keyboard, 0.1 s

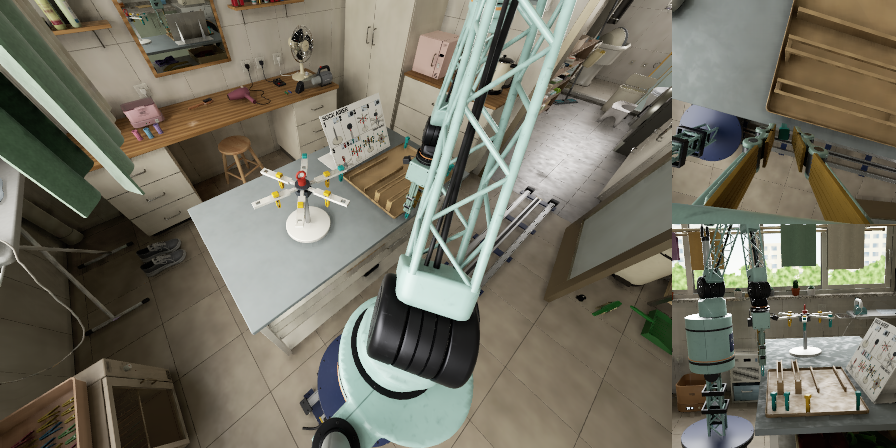R 325 717 660, 0 100 0, 69 0 73, 34. Base. Camera 1643, 0 79 61, 100 0 0

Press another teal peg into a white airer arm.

> f1 w1
